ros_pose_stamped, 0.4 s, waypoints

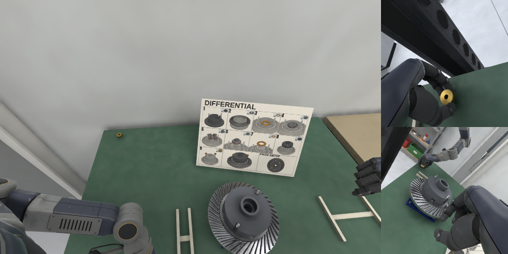R 325 -453 227, -5 33 -94, -17 93 33, 5, tips 15 32 124, 16 61 125, 7 43 74, -10 41 66, -21 39 60. L 112 121 21, 0 0 -100, 88 47 0, 18, tips 16 -30 124, 24 -63 125, 6 -63 125, -10 -40 63, -21 -39 57. Base. Camera 111 3 704, 67 4 -74, 5 -100 0
right_pose: {position: {x: 0.3251, y: -0.4531, z: 0.2273}, orientation: {x: 0.086, y: -0.982, z: -0.169, w: 0.009}}
right_gripper: {position: 0.0052}
right_thumb: {thumb_x: 0.0151, thumb_y: 0.0321, thumb_z: 0.1243}
right_index: {index_x: 0.0159, index_y: 0.0611, index_z: 0.1251}
right_middle: {middle_x: 0.0066, middle_y: 0.0435, middle_z: 0.0744}
right_ring: {ring_x: -0.0097, ring_y: 0.0406, ring_z: 0.0659}
right_little: {little_x: -0.0209, little_y: 0.0395, little_z: 0.0597}
left_pose: {position: {x: 0.1120, y: 0.1209, z: 0.0207}, orientation: {x: 0.515, y: 0.857, z: 0.000, w: 0.000}}
left_gripper: {position: 0.0185}
left_thumb: {thumb_x: 0.0159, thumb_y: -0.0298, thumb_z: 0.1236}
left_index: {index_x: 0.0244, index_y: -0.0634, index_z: 0.1250}
left_middle: {middle_x: 0.0061, middle_y: -0.0632, middle_z: 0.1246}
left_ring: {ring_x: -0.0097, ring_y: -0.0399, ring_z: 0.0628}
left_little: {little_x: -0.0209, little_y: -0.0393, little_z: 0.0569}
base: {forward: 0.0000, left: 0.0000, turn_left: 0.000}

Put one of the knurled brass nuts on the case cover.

right_pose: {position: {x: 0.3251, y: -0.4533, z: 0.2272}, orientation: {x: 0.086, y: -0.982, z: -0.169, w: 0.009}}
right_thumb: {thumb_x: 0.0150, thumb_y: 0.0322, thumb_z: 0.1243}
right_index: {index_x: 0.0153, index_y: 0.0611, index_z: 0.1253}
right_middle: {middle_x: 0.0066, middle_y: 0.0435, middle_z: 0.0746}
right_ring: {ring_x: -0.0097, ring_y: 0.0406, ring_z: 0.0661}
right_little: {little_x: -0.0206, little_y: 0.0395, little_z: 0.0597}
left_pose: {position: {x: 0.1171, y: 0.1165, z: 0.0925}, orientation: {x: 0.503, y: 0.864, z: 0.000, w: 0.000}}
left_gripper: {position: 0.0033}
left_thumb: {thumb_x: 0.0178, thumb_y: -0.0588, thumb_z: 0.1117}
left_index: {index_x: 0.0214, index_y: -0.0464, index_z: 0.1191}
left_middle: {middle_x: 0.0058, middle_y: -0.0467, middle_z: 0.1177}
left_ring: {ring_x: -0.0097, ring_y: -0.0400, ring_z: 0.0581}
left_little: {little_x: -0.0209, little_y: -0.0399, little_z: 0.0536}
base: {forward: 0.0001, left: 0.0000, turn_left: 0.000}
